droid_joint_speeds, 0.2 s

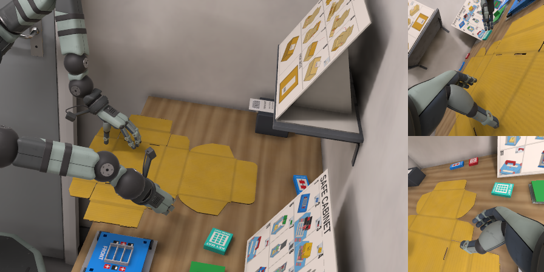R joints 103 32 57 61 24 -39 2, 646 -142 863, -23 83 -50, 84 -8 -53, 45, tips 13 11 105, 17 68 105, 3 68 105, -10 69 102. L joints 138 6 25 129 19 37 -7, 491 95 833, 23 0 -97, -93 28 -22, 81, tips 13 11 103, 18 -86 105, 4 -90 105, -11 -90 102. Torso joints 617. Base. Camera 803 -1305 1812, -4 84 -54, 99 11 10

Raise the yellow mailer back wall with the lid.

[-0.38, 0.05, 0.35, -0.41, -0.21, -0.35, 0.35, 0.45, 0.000, 0.000, 0.000, 0.000, 0.000, 0.000, 0.000, 0.000, 0.000, 0.000, 0.000, 0.000, -0.15, -0.18, 0.17, 0.07, -0.03, 0.46, 0.10, 0.00, 0.000, 0.000, 0.000, 0.000, 0.000, 0.000, 0.000, 0.000, 0.000, 0.000, 0.000, 0.000, 0.000, 0.000, 0.000, 0.00]
